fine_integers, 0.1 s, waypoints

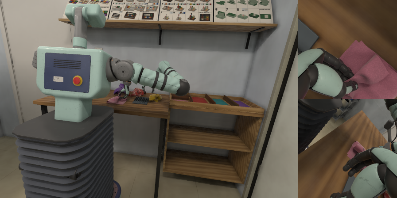R 369 -323 927, 0 0 -100, 0 100 0, 44, tips 12 11 104, 18 67 105, 3 68 105. L 449 -79 847, 1 77 -64, 1 64 77, 0, tips 13 -34 104, 17 -47 104, 4 -47 104. Base. Camera -650 -471 1158, 95 13 -27, 15 -99 6
36920,-32343,92695,53,-31411,61,4351,1211,1137,10424,1801,6739,10534,314,6756,10533,44908,-7921,84653,137,28433,13306,33,1301,-3399,10358,1742,-4672,10417,355,-4711,10444,0,0,0

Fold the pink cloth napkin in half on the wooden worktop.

36906,-32315,92681,44,-31400,135,4354,1230,1194,10424,1799,6760,10535,317,6815,10533,44864,-8940,82853,268,28388,13240,78,1418,-4588,9860,1685,-3928,10118,369,-4479,10327,92,35,3
